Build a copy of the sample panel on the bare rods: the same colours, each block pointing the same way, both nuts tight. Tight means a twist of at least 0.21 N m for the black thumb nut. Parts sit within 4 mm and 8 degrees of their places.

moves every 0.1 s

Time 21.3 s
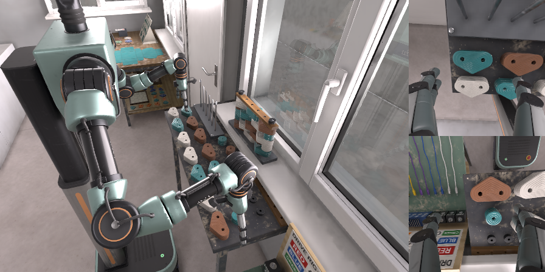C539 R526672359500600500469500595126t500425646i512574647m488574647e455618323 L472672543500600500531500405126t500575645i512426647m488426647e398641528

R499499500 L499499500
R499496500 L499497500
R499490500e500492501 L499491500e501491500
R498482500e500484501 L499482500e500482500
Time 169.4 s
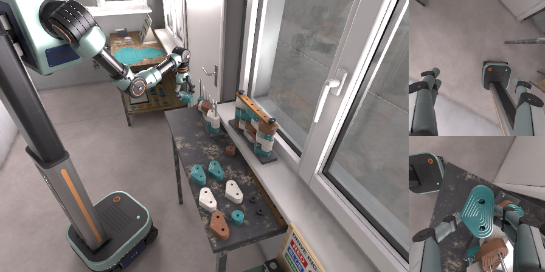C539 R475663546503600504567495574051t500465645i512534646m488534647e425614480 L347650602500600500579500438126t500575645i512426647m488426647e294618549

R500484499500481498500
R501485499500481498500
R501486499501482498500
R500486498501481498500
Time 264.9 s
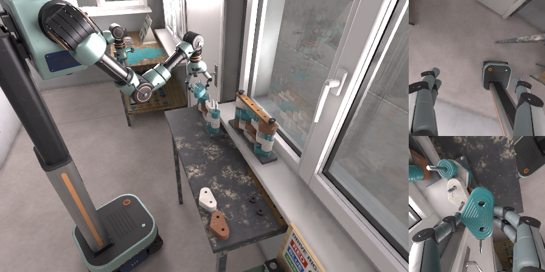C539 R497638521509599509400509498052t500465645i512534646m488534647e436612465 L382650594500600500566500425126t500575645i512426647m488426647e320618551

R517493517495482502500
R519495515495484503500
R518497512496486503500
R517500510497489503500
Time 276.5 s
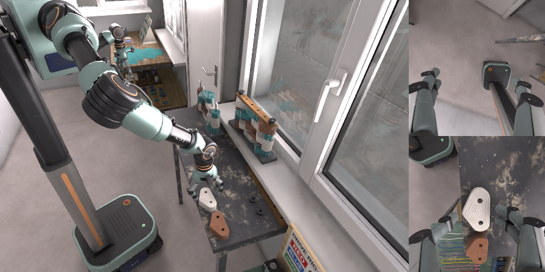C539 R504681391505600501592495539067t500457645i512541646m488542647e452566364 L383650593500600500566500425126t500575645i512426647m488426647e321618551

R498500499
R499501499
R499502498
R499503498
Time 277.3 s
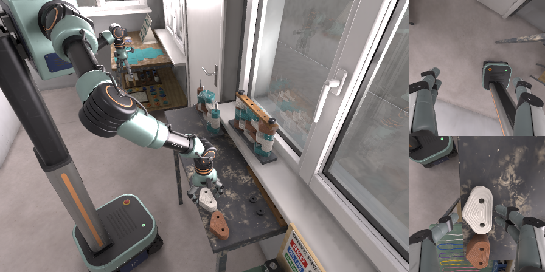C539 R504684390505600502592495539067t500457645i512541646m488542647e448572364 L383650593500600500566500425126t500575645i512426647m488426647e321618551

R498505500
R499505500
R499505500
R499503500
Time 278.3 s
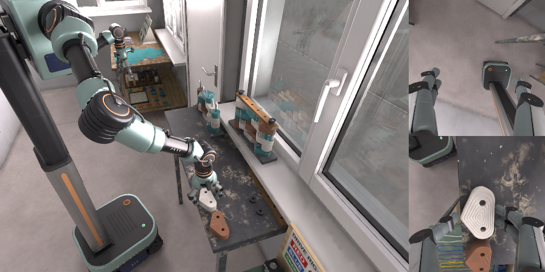C539 R504687390505600501592495539060t500461645i512538646m488539647e446577365 L383650593500600500566500425126t500575645i512426647m488426647e321618551

Rt500505500i500495500m500495500
Rt500505500i500495500m500495500
R498499500t500501500i500501500m500499500
Rt500507499i500494499m500494499
Rt500516497i500488498m500488498
Rt500522494i500482496m500482496
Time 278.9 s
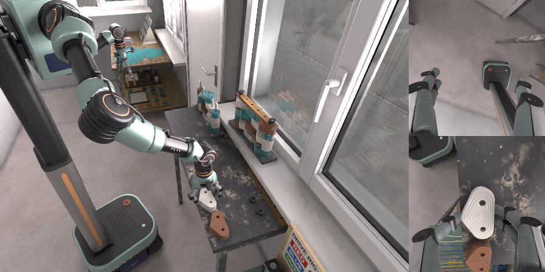C539 R504687390505600501592495539052t500466645i512535646m488535647e445577365 L383650593500600500566500425126t500575645i512426647m488426647e321618551

R499499500i500482497
Rt500522494i500481496m500481496
R499497501
R499493504
R499488508
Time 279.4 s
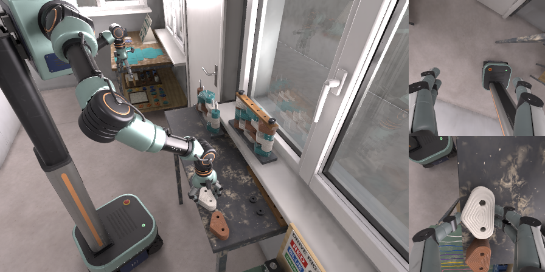C539 R504686391505600501592495539052t500466645i512535646m488535646e446576365 L383650593500600500566500425126t500575645i512426647m488426647e321618551

R499484511
R499482517
R498481523501501500500
R497481529501501499500
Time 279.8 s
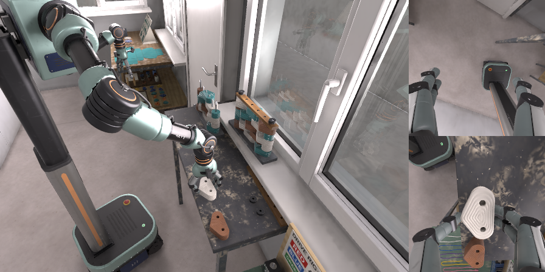C539 R504680398505600502592495538052t500466645i512535646m488535646e451569365 L383650593500600500566500425126t500575645i512426647m488426647e321618551

R496480536
R495480540
R496481540501501499500
R496484539
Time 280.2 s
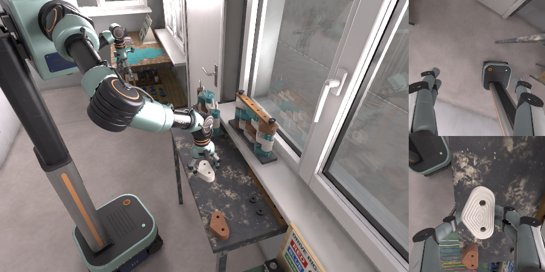C539 R502672416506600502593493537052t500466645i512535646m488535646e452569366 L383650593500600500566500425126t500575645i512426647m488426647e321618551

R495486540501501499500
R495488541501501499500
R495487540501501499500
R495486541501501499500
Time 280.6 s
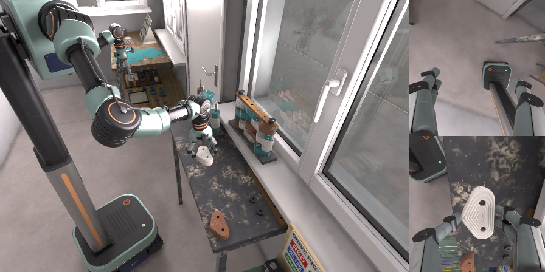C539 R501667433507600504593492536052t500466645i512535646m488535646e447585371 L383650593500600500566500425126t500575645i512426647m488426647e321618551

R495486541501501499500
R496486541502501499500
R496484540
R496484540502500498500
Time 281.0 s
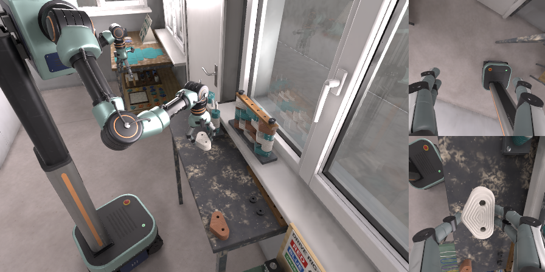C539 R499661450508599506593490534052t500466645i512535646m488535646e444602384 L383650593500600500566500425126t500575645i512426647m488426647e321618551

R495483541502501498500
R494483540502501499500
R495482540502501499500
R496482540502500498500
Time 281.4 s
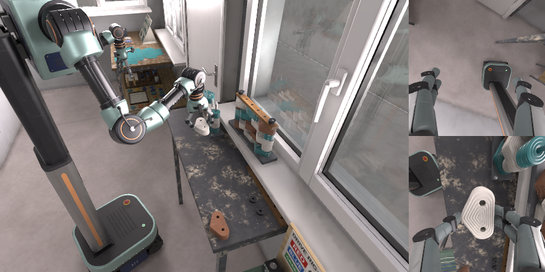C539 R498654467510599508594487533052t500466645i512535646m488535646e441614402 L383650593500600500566500425126t500575645i512426647m488426647e321618551

R496481540503500498500
R496481539503501499500
R496481538502501499500
R496480539502500499500
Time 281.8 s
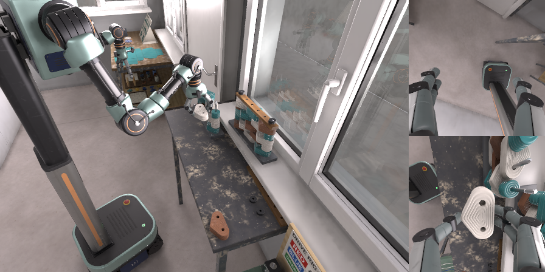C539 R496647484512599512594485532052t500466645i512535646m488535646e438620423 L383650593500600500566500425126t500575645i512426647m488426647e321618551

R496481538502500499500
R496482539502501499500
R497483540
R498483541501500500500
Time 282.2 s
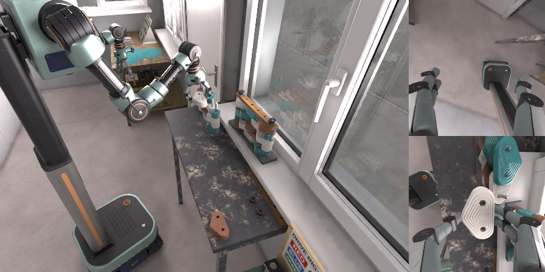C539 R495640501513598514594484531052t500466645i512535646m488535646e435620444 L383650593500600500566500425126t500575645i512426647m488426647e320618551

R500486540501500500500
R501487541
R501489541500500501500
R501490541499500502500
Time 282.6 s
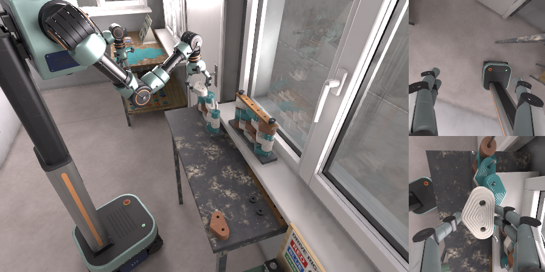C539 R496636519511598513594485531052t500466645i512535646m488535646e435614462 L383650594500600500566500425126t500575645i512426647m488426647e320618551

R500492541498500502500
R500493541497500502500
R500494541497500502500
R501496538497500502500
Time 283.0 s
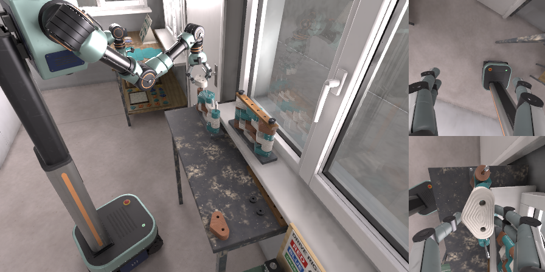C539 R496634537508599508594490531052t500466645i512535646m488535646e438603477 L383650594500600500566500425126t500575645i512426647m488426647e320618551

R501497533496500502500
R500498529496500502500
R500500524497500501500
R499503517498500501500
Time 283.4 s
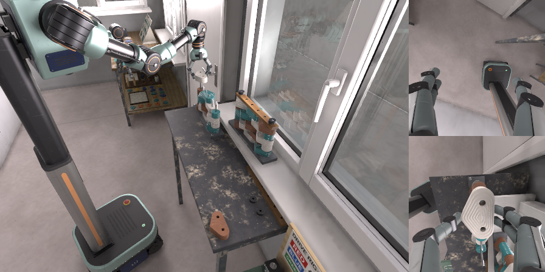C539 R496634549505600502595495532052t500466645i512535646m488535646e443590486 L383650594500600500566500425126t500575645i512426647m488426647e320618551

R499505510499500500500
R499504503
R499501499500500500500
R500499498
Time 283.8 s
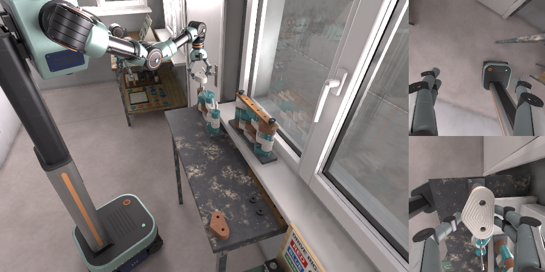C539 R496636552505600501595495532052t500466645i512535646m488535646e444586488 L382650594500600500566500425126t500575645i512426647m488426647e320618551

R500498498
hold
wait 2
R500498497
hold
